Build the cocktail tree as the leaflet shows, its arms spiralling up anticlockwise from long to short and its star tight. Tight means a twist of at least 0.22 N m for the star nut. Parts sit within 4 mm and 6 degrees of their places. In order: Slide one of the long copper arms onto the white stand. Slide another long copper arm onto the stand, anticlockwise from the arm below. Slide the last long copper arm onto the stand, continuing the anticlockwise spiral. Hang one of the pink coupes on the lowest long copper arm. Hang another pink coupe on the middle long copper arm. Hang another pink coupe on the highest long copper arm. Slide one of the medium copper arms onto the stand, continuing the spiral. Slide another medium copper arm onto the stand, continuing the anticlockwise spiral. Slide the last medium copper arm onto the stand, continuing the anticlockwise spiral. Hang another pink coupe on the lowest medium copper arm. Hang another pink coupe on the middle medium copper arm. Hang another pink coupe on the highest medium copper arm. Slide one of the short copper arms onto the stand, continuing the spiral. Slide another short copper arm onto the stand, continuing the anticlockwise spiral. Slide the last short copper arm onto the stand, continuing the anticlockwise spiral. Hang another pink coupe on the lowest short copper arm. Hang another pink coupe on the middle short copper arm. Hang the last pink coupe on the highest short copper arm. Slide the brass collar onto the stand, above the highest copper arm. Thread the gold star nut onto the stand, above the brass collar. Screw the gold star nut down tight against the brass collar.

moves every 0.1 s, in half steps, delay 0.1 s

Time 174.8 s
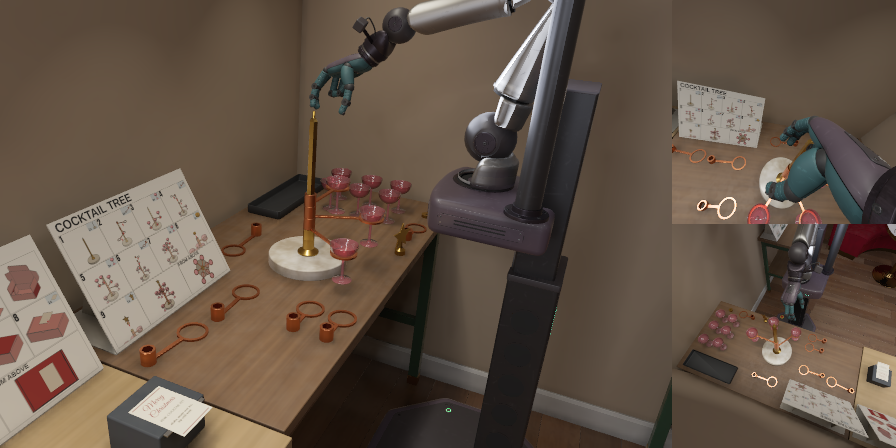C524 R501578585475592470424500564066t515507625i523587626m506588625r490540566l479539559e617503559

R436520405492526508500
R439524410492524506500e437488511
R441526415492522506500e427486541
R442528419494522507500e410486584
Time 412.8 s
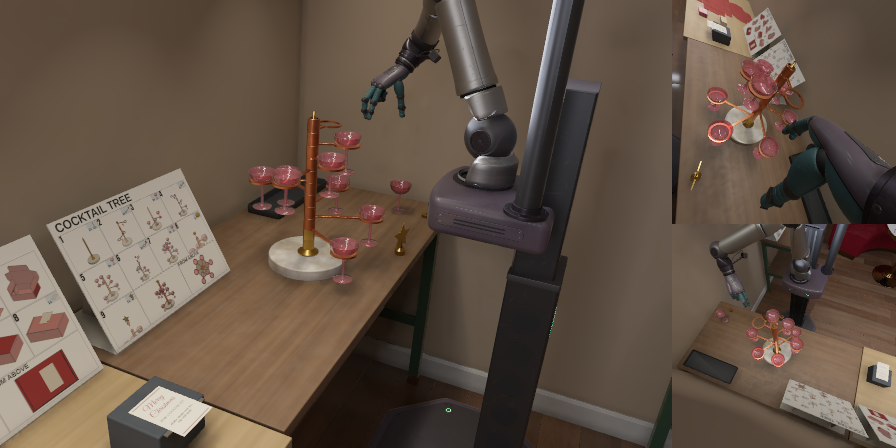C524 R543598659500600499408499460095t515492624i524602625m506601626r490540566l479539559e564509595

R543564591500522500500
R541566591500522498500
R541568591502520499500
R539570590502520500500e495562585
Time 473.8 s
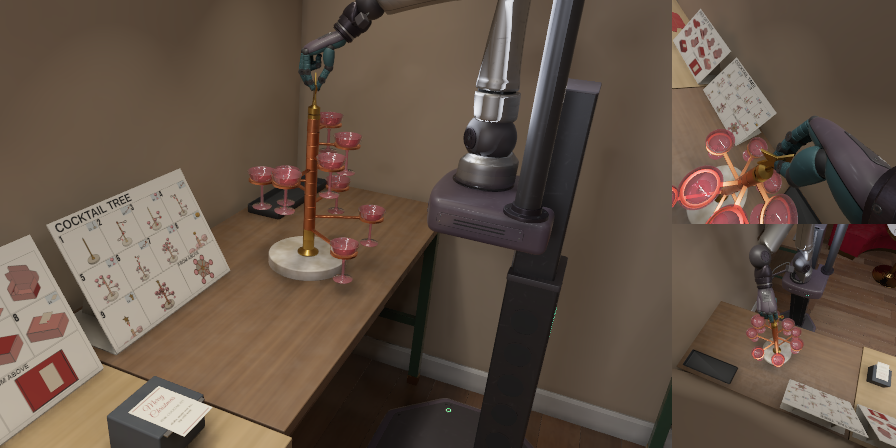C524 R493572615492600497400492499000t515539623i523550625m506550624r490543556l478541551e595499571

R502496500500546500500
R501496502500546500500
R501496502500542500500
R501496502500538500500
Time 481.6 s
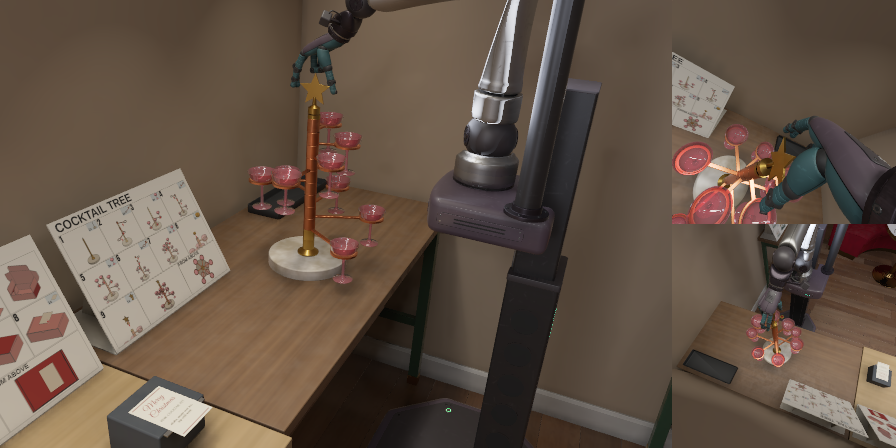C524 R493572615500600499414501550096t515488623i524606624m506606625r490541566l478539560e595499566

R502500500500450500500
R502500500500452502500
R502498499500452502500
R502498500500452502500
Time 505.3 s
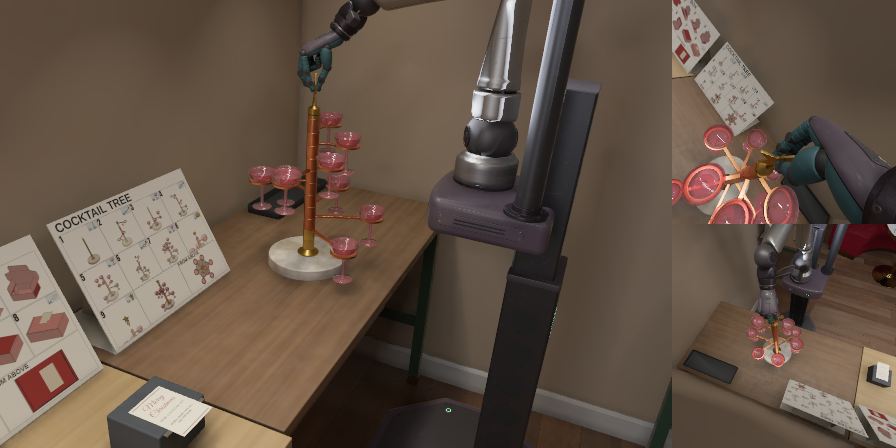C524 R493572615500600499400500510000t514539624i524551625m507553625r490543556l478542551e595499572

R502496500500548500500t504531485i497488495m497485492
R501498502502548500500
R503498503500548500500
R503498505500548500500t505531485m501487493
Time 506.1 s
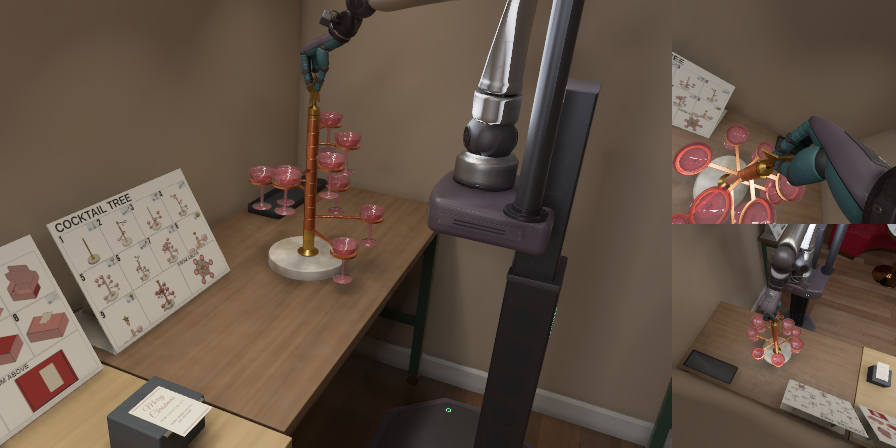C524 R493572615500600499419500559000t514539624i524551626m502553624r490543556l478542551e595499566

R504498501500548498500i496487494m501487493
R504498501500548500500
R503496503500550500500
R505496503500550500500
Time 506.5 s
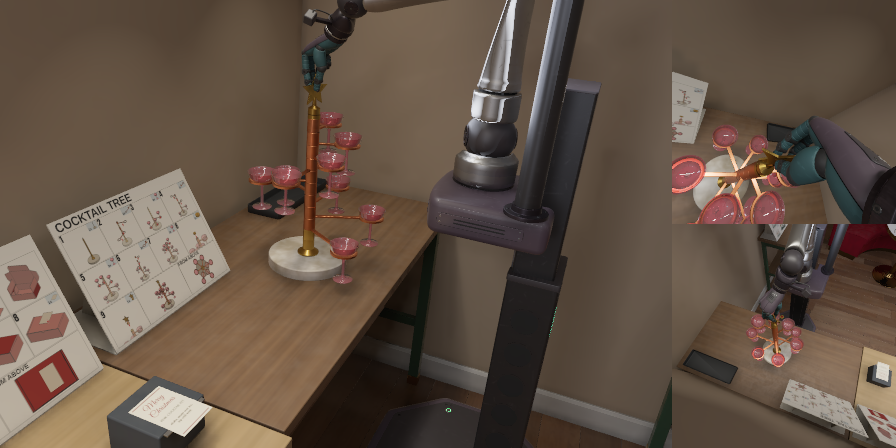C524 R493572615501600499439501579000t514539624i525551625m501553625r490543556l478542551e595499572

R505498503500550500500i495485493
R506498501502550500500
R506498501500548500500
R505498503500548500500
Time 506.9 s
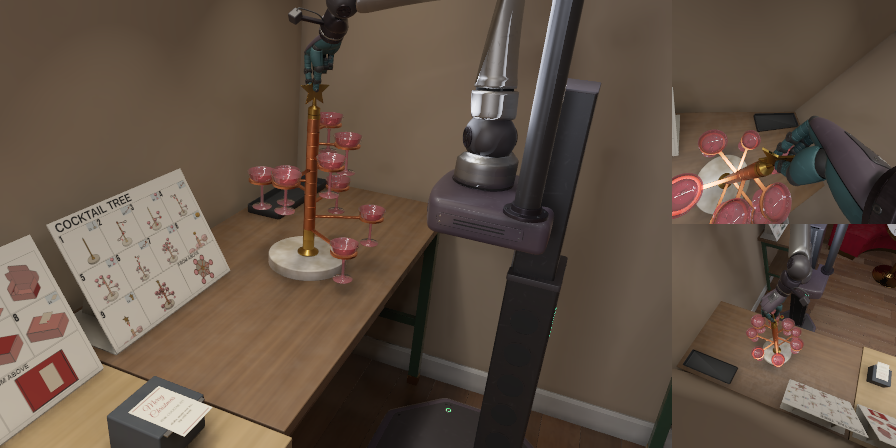C524 R493572615500600499468500595000t514539624i523552625m501553624r490543556l478542551e591501586

R505498503500548500500
R506498501500550498500e453516548
R506498501500550498500e452518543
R508498502499548498500t503530485i496484492m504487492e451518537
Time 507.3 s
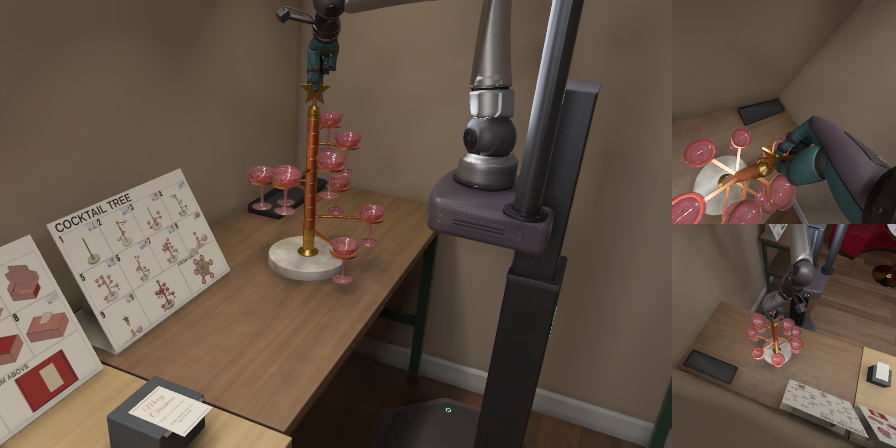C524 R493572615499600500492500600000t514539624i523552625m501552624r490543556l478542551e585502591

R508498500498548500500e454516527
R508498500500544500500e457514522
R507498498500538500500t503532484i492487494
R507498498500530498500
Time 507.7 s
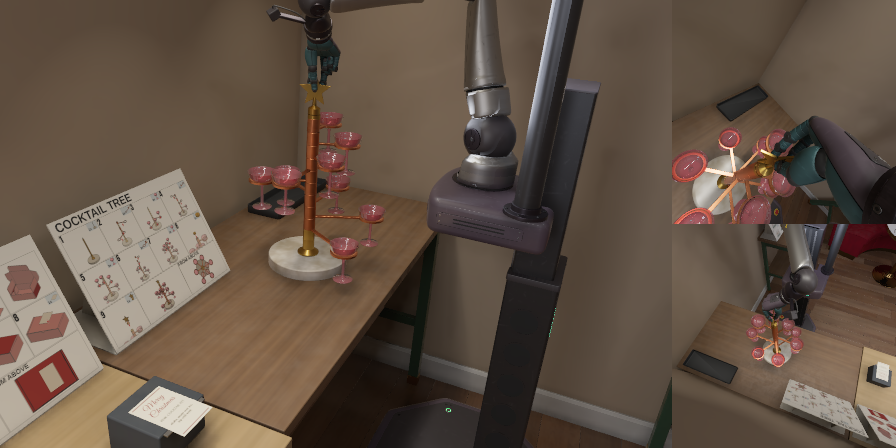C524 R493572616500600499520501598000t514538624i527549624m501552624r490543556l478542551e578505597

R507498498498522500500
Ri496484492m504486492
hold
hold
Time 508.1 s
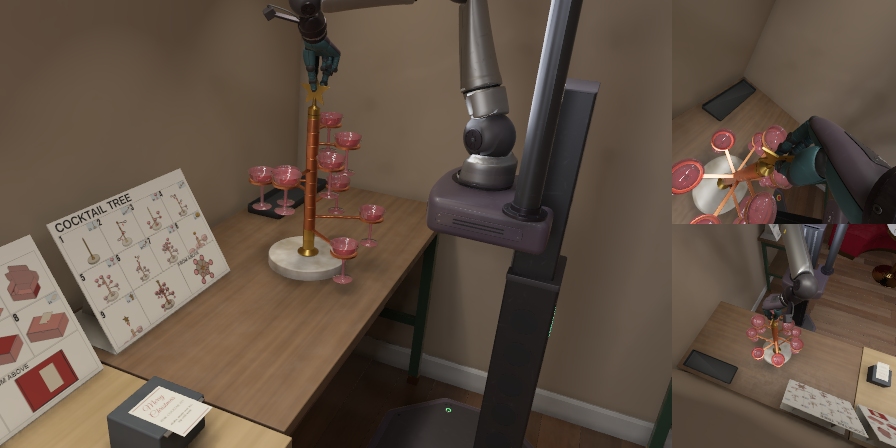C524 R493572616500600500535501594000t514539624i522552625m501552624r490543556l478542551e574506598

hold
Rt501516494i499491497m502492496
Rt499500500i501500500m500499500
Rt500498500i500502500m499502500
Rt499496500i500504500m499504500
R504498499500500500500t500491499i500515501m499512500r500499502l500499501
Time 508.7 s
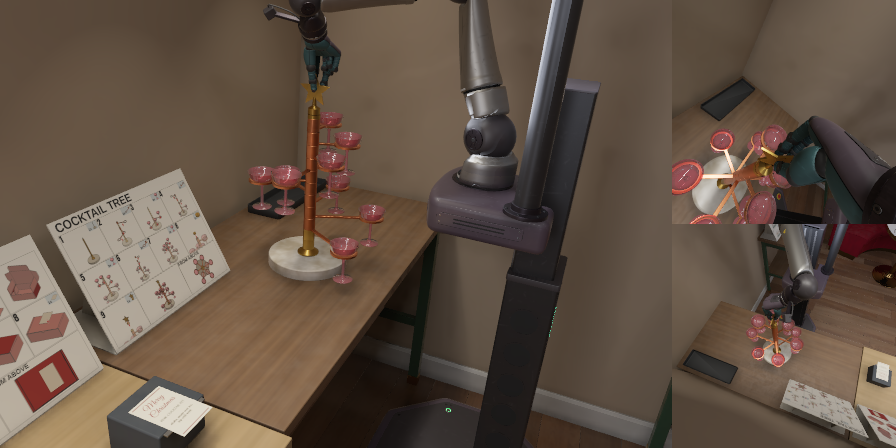C524 R494572616500600499535501594002t514536625i522553626m502553625r490543556l478542551e574506598

Rt500478499i500524500m500522500r500500504l501497503
Rt501470500i500526500m500532501r500499504l500499504
Rt501465500i501532499m502534501l500499503
Rt501474500i501531498m504530501r500497504l500501504
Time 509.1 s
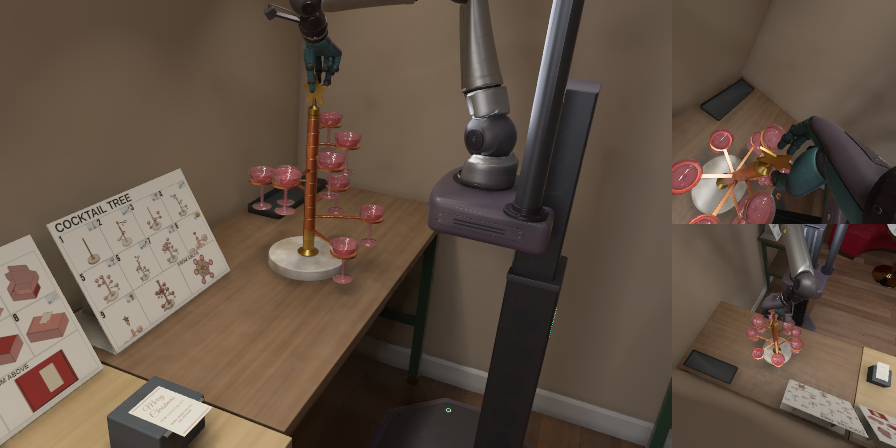C524 R494572615500600500535500594043t514517624i522575626m501575625r490543559l479540554e574506598

Rt500482498i501522498m504519499r500498504l501499504
Rr500499504l501499504
Rt500496499m502503499r500500502
Rr500500502
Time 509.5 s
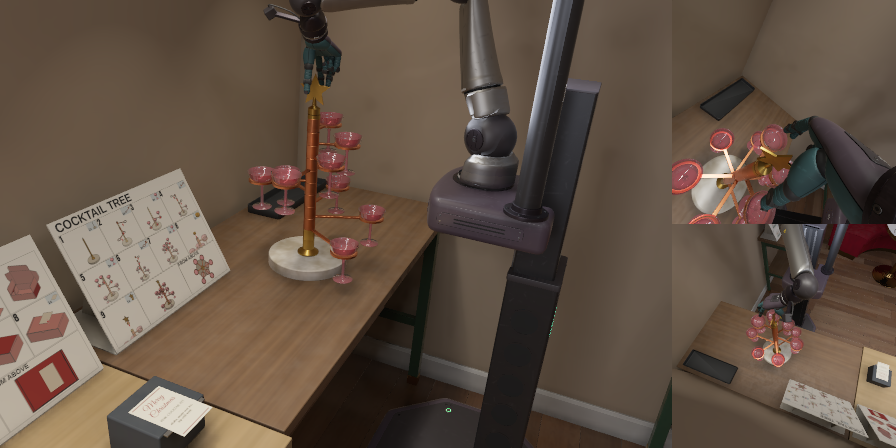C524 R494572615500600499535501594096t515489623i523606624m505605625r490540564l479539558e574506598

hold
hold
hold
R502500500500498500500
R502498500500496500500
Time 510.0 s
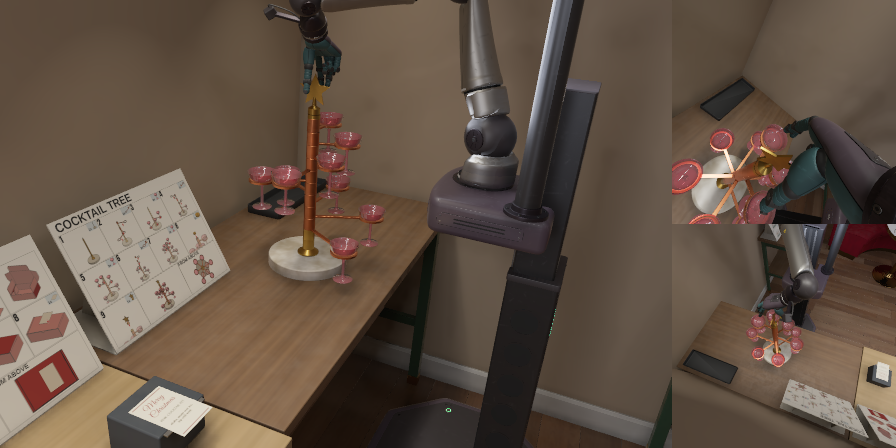C524 R494572615500600499535501594096t515488623i523606624m506606625r490540566l479539559e574506598

R502498500500490500500
R502498500500484500500
R502498500500478500500
R502498500500472500500
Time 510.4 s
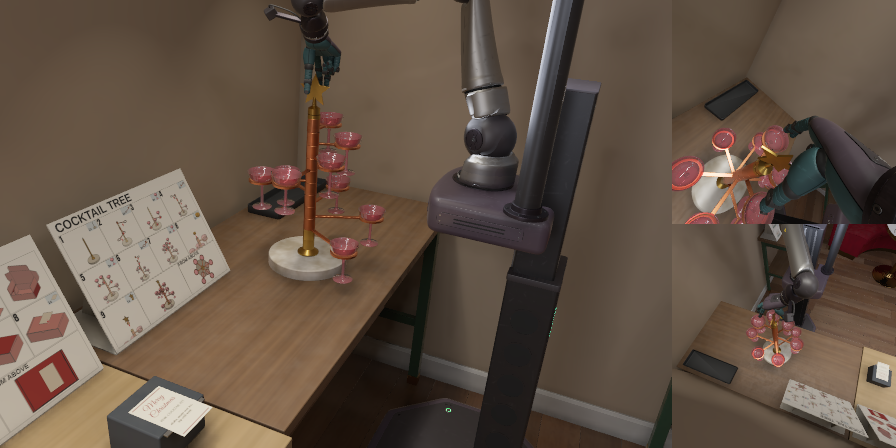C524 R494572615500600499529501596096t515488623i523606624m506606625r490540566l479539559e575506598

R502498500500464500500
R502498500500458502500e541488484
R502498500500454502500
R502498500500452502500
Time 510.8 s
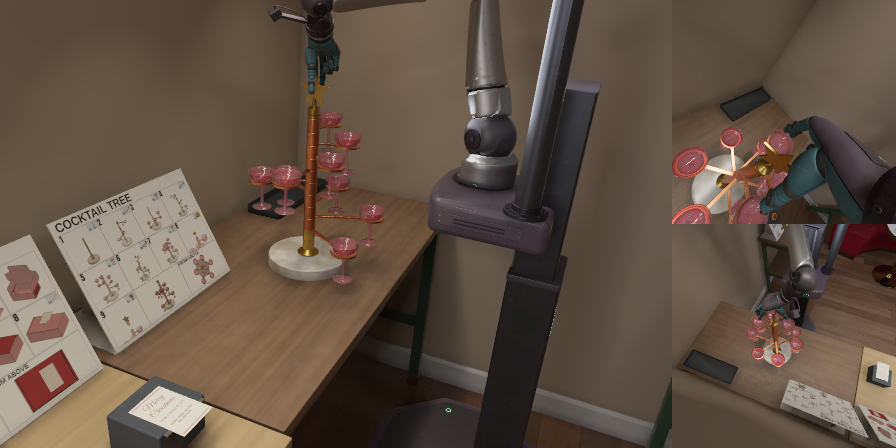C524 R493572615500600499508501600096t515488623i523606624m506606625r490540566l479539559e580504595

R502500500500452500500
R502500499500452500500
R502498499500452500500
R502498499501452502500
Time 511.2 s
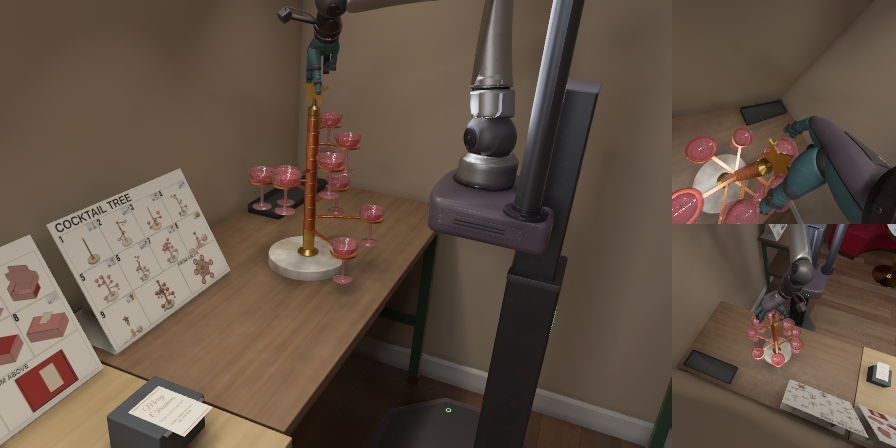C524 R493572615501600499476501597096t515488623i523606624m506606625r490540566l479539559e589501589

R502498500501452502500e536490449
R502498500500452502500e531492444
R502498500500452500500
R502500500500452500500
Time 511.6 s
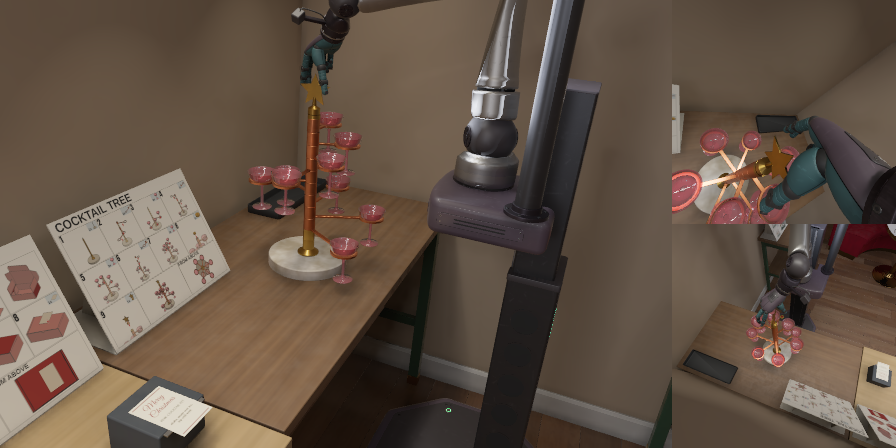C524 R493572615500600499453501588096t515488623i523606624m506606625r490540566l479539559e594500582

R502500500500452502500e501496407
R500500500500454502500e496500420
R500496500500452502500e497500446
R501496502501452502500
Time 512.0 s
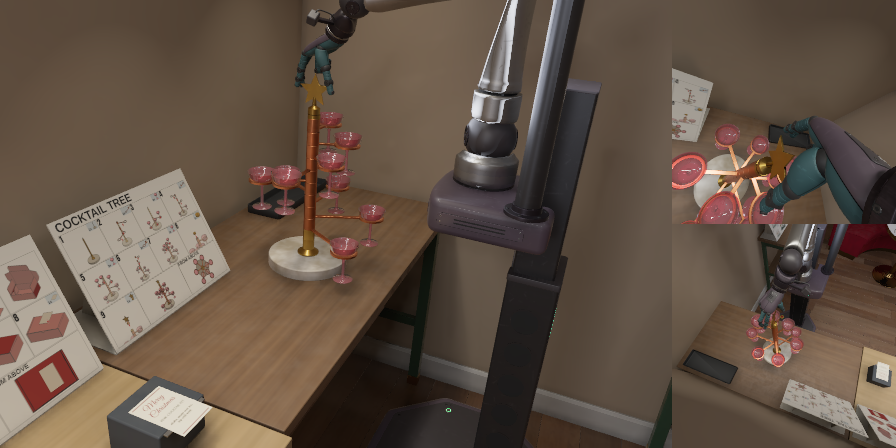C524 R493572615501600499428501569096t515488623i523606624m506606625r490540566l479539559e595499566

R501496502501452502500
R502498500500452502500
R502498500500452500500
R502500500500452500500
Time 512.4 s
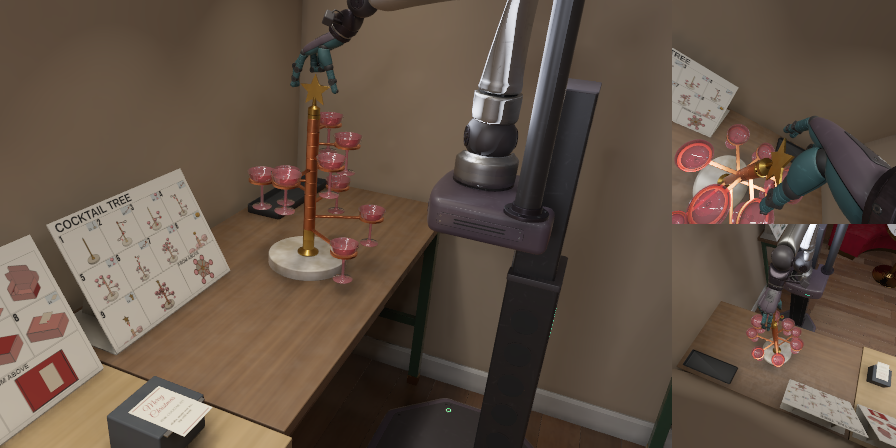C524 R493572615500600499413500550096t515488623i523606624m506606625r490540566l479539559e595499565

R502500500500452500500
R502500500500452502500
R502498500500452502500
R502498500500452502500
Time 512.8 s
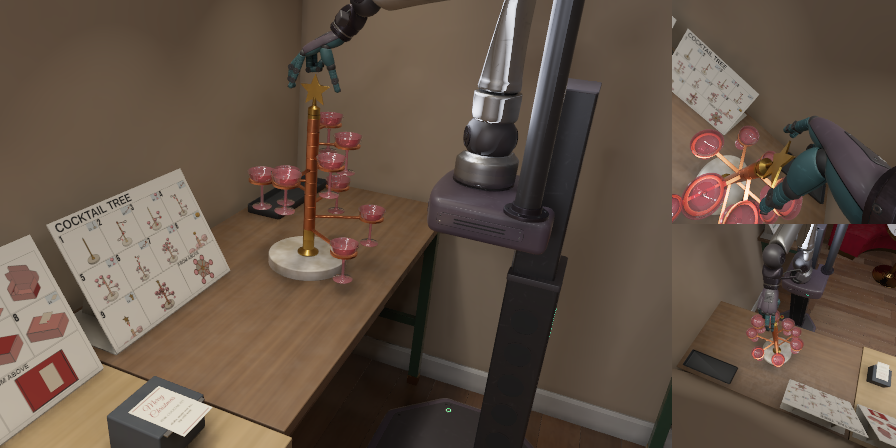C524 R493572615500600500403500523096t515488623i523606624m506606625r490540566l479539559e595499569

R502498500500450500500
R502498500500452500500
R504500501500452500500
R502500499500452500500
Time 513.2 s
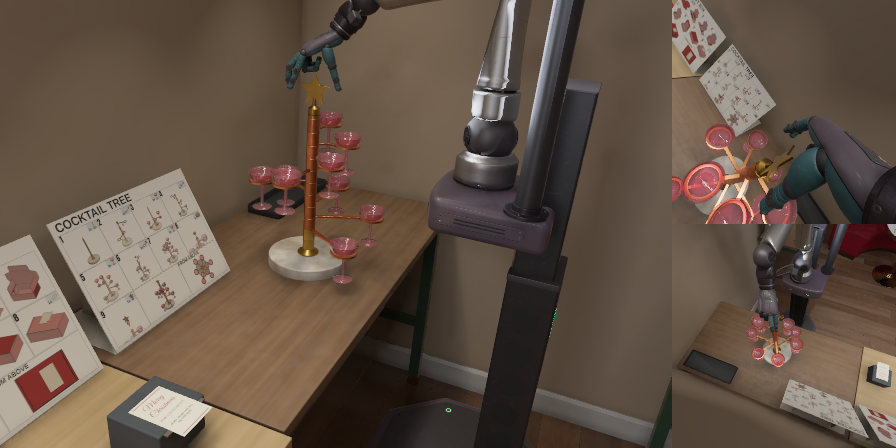C524 R493572615500600500400500495096t515488623i523606624m506606625r490540566l479539559e595499576

R502500499500452500500e501510568
R502498499500452502500
R504498501500452502500
R504498499500452500500
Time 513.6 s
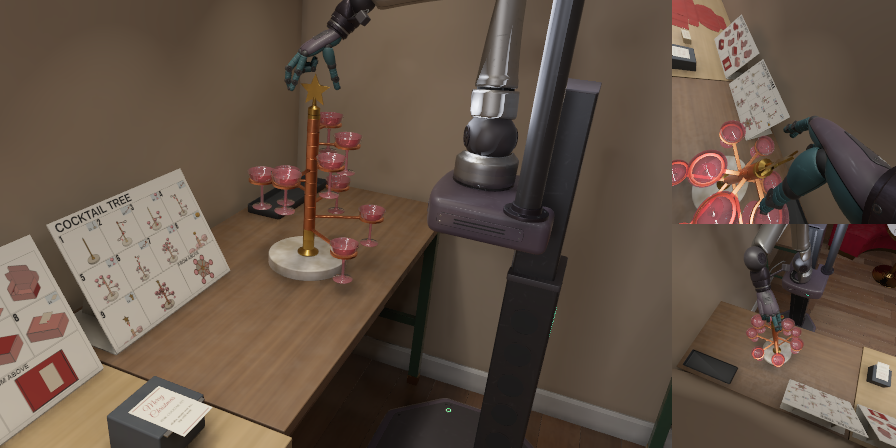C524 R493572615500600500406500467096t515488623i523606624m506606625r490540566l479539559e594501587

R502500499498452500500t500503501i500498501m500498501
R502500499498452500500t500513503i500494502m500493501r500500498l500501499
R502500499500452500500t500510501i501490501m500490500r500500501l500501500
R502498499500452500500t500507502i500496501m500496500r499500500
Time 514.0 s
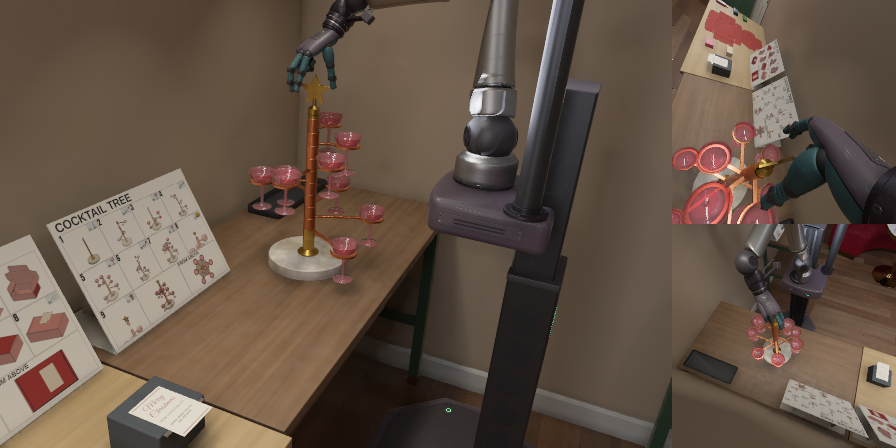C524 R493572614500600499419500442092t515495625i523602625m506602626r490540565l479539559e593504599

R502498499500452500500t500512502i500494501m500493500r500501498l500500498
R502498499500452500500t500507499i500494499r500500501l500499500
R504500499500454500500t500505498i500491499m500489499r500500501
R504500499500454500500t500500498i500493499m500489500
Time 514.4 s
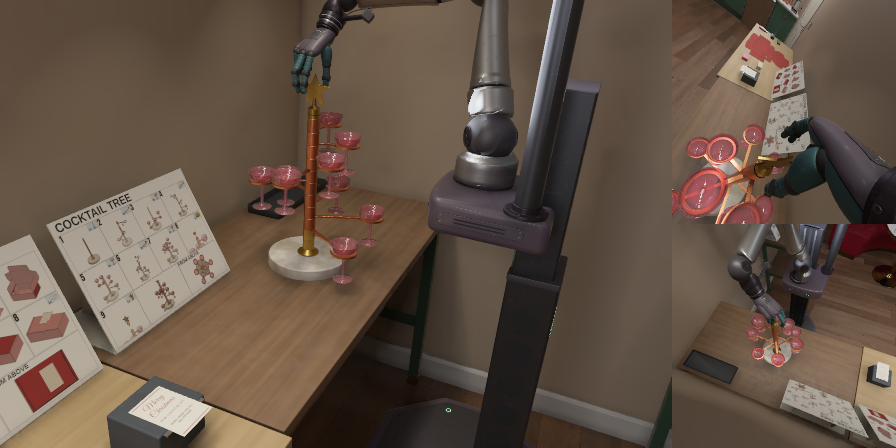C524 R493572614500600500441500419070t515506625i523591626m506592626r490540566l479539559e589509611

R504500499500458500500t500506499i500490500m500488500
R504498499500462500500t500511500i500488500m500488500
R504498499500470500500t500511500i500489500m500488500
R502498499500478500500t500510500i500488500m500493500
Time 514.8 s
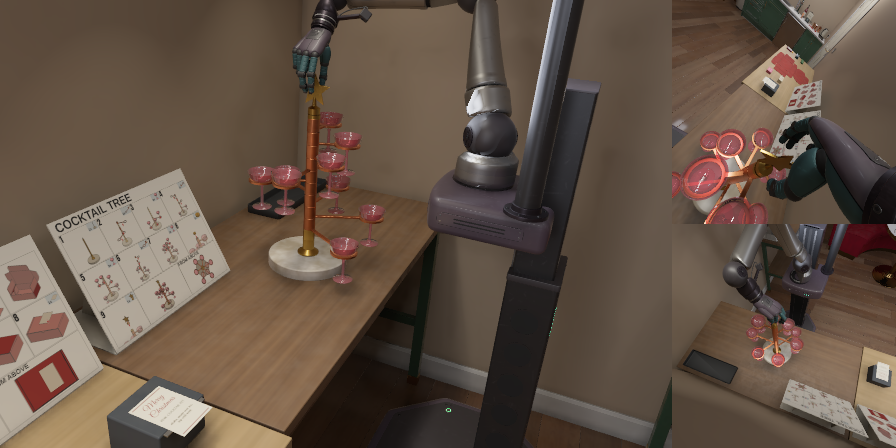C524 R493572614500600500459500409051t515513625i523580626m506578625r490540566l479539559e586512616

R502500499500488500500t500509500i500495500m500495500
Rt500503500i500495500m500496500
Rt500503500m500497500
Rt500504499i500496499m500497499r500500499
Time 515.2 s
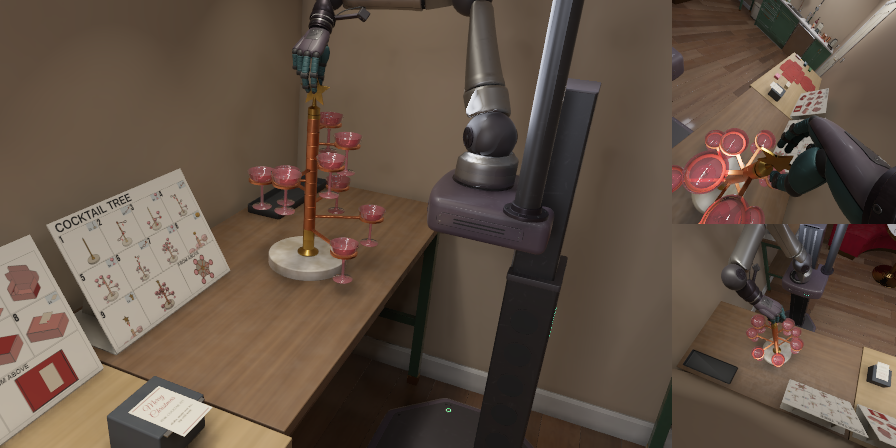C524 R493572614500600500466500406035t515521625i523572626m506571626r490540566l479539559e584514618

R502498499t501510498i500494499m500495498r500500497l501501498
Rt500501500i501500500m500501500r501500500l500500501
Rt500502501i500497501m500496501r500500501l500500501
Rt499501501i500497500
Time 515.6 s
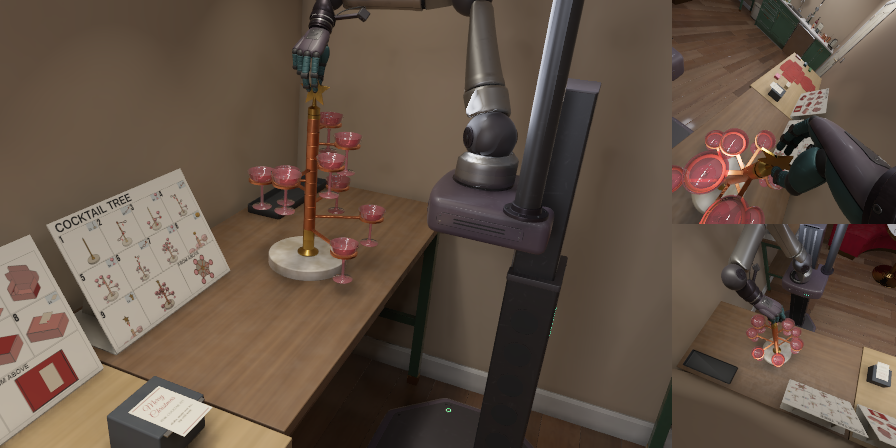C524 R493572614500600500466500406027t515526624i524568625m506568625r490540565l479539559e584514619

Rt500504500i500495500m500495500
Rt500505500i500494500m500494500
Rt500505500m500495500
Rt500504500i500495500m500495500
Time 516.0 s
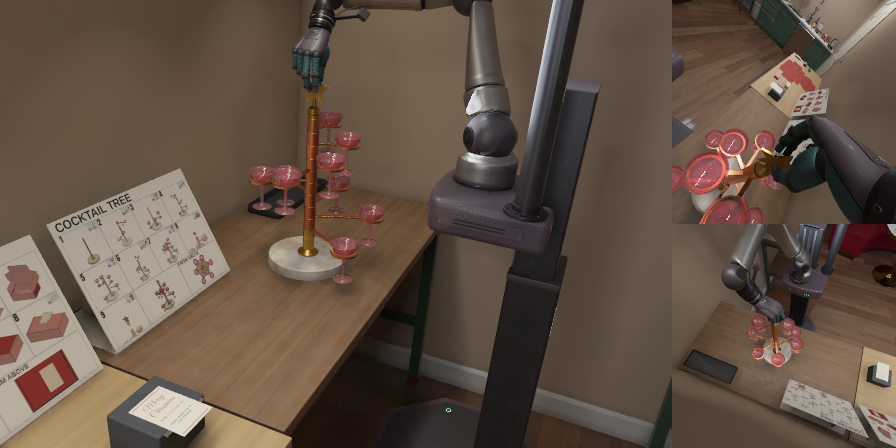C524 R493572614500600500466500406015t515531624i524561626m506561626r490540566l478539560e584514618

Rt500505500i500494500m500494500
Rt500505500i500494500m500495500
Rt500505500i500494500m500494500
Rt500505500i500494500m500494500
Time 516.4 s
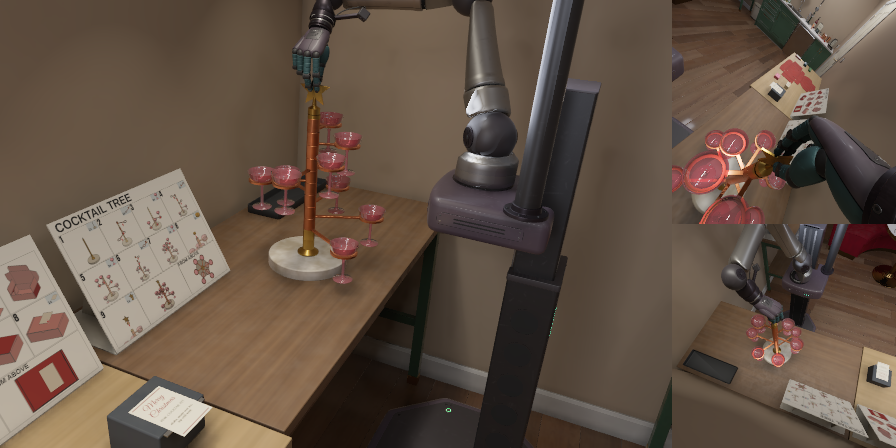C524 R493572614500600500466500406005t515535625i524555626m506555626r490540566l478539560e584514618

Rt500504499i499498499m500498499
Rt501514494i498494496m499495496r500500498l501500498
Rt503525488i497489493m499490493r500500497
R502500499500504500500t504531485i497486492m499487492l501500497
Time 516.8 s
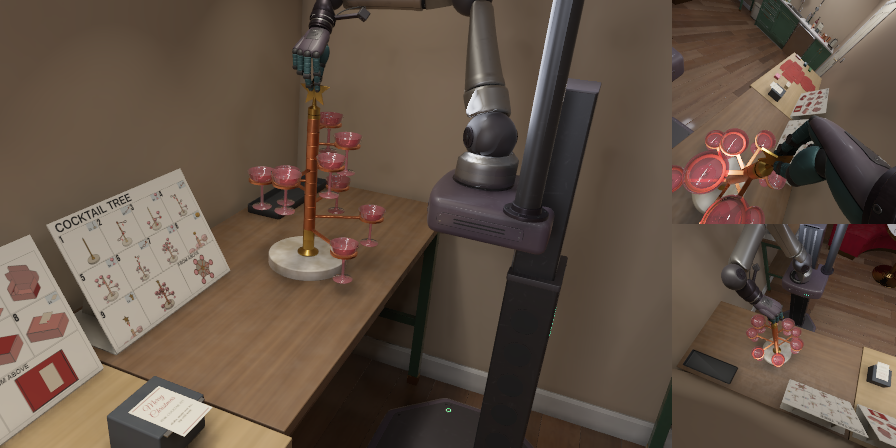C524 R493572614500600500466500406000t515538624i523552626m506553625r490540565l479539559e584514618

R503498497500510500500t504529486i497487493r500500497l501500497
R503496497500520500500t503529486i496486494m498487493r500500497
R503496497500528500500l501500498
R502498499500536500500r500500497l500500498
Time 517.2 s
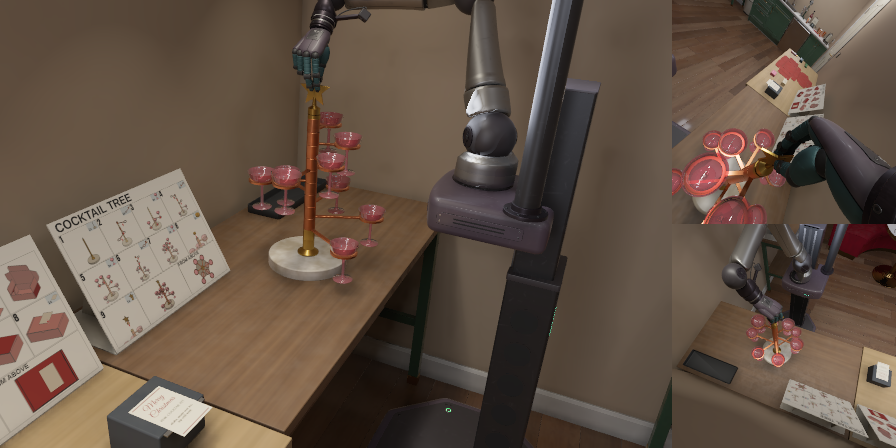C524 R493572615500600500457500410000t515539624i523552625m506552624r490540561l479539555e586512616

R500498498500544500500t505529486l500500498
R500498498500548500500
R500496498500548500500r500501498l500501498
R500496500500548500500
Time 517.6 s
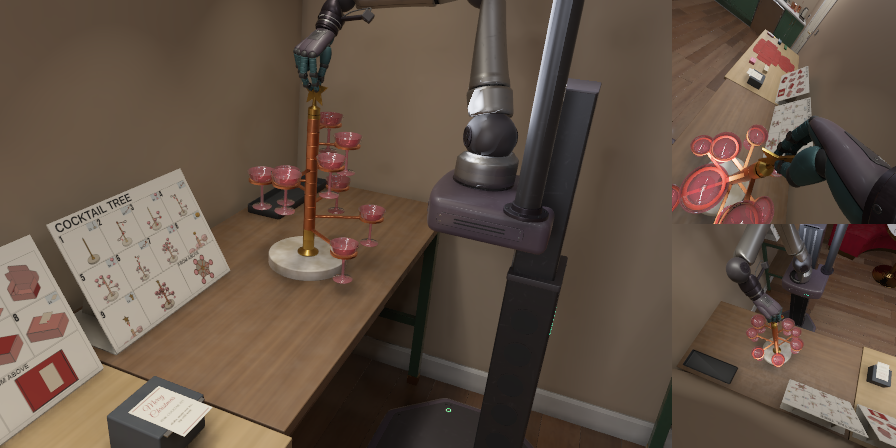C524 R493572614500600499438500421000t515539624i523551625m505552624r490540559l479539553e589509611

R500496500500548500500
R500496500500550500500r500501499l500501499
R502496500500550500500
R502498500502548500500
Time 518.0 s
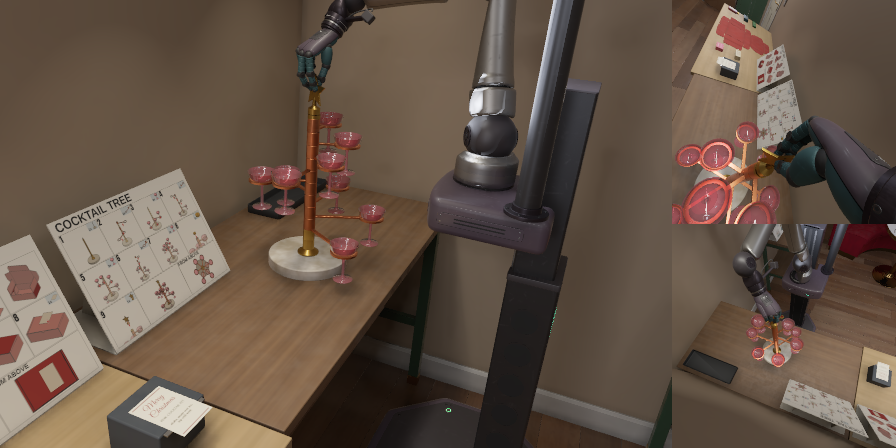C524 R493572614501600499418500442000t515539624i523551625m505552624r490541557l478541552e593505601

R502498500502548500500t504530486r499501499l500501499
R502496500502548500500
R502498500500548500500
R502498500500548500500
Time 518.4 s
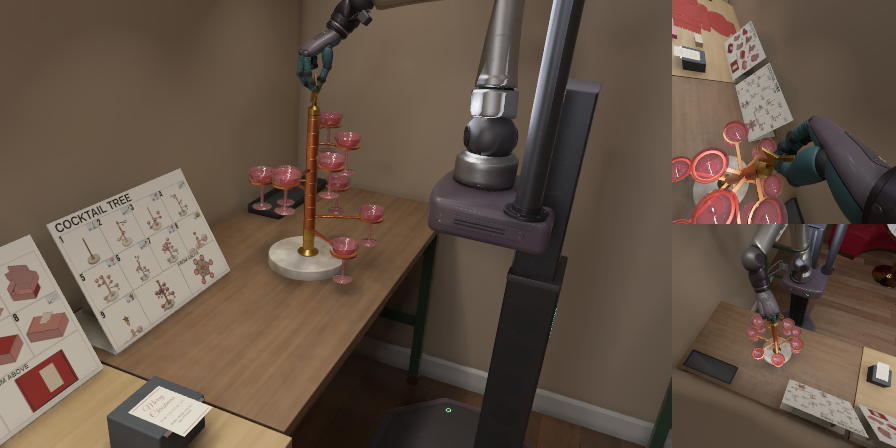C524 R493572615500600499404500471000t515539624i523552625m505552625r490542556l478542551e594500587

R502498500500548500500
R502498500500548500500
R502498500500548500500
R502496500500548500500
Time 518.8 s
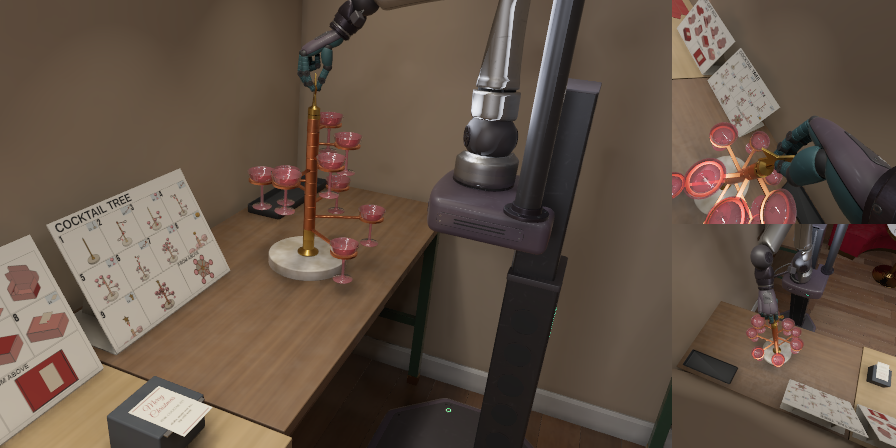C524 R493572615500600499400500495000t514539624i523552625m505552625r490542556l478542551e595499579

R501496502500548500500
R501496502502550500500
R503496503502550500500
R503496503502548500500
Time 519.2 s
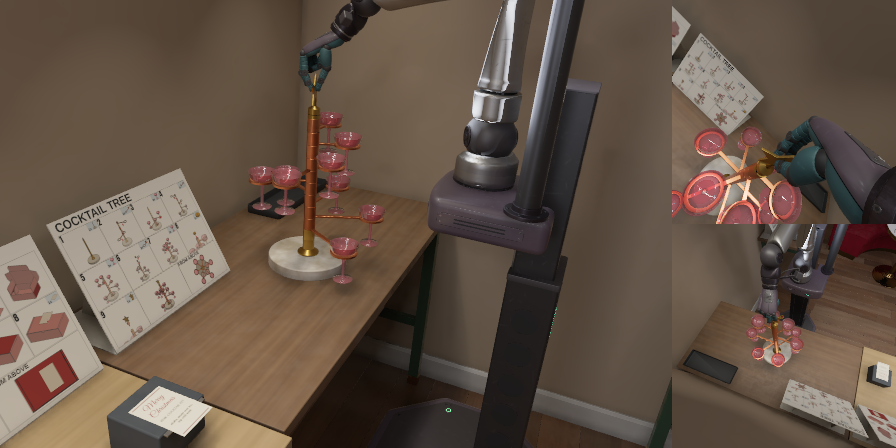C524 R493572615500600499403500524000t514539624i523552625m505552625r490542556l478542551e595499570

R503496503500548500500
R503496503500548500500
R503496503500550500500
R503496503500550500500e496500493
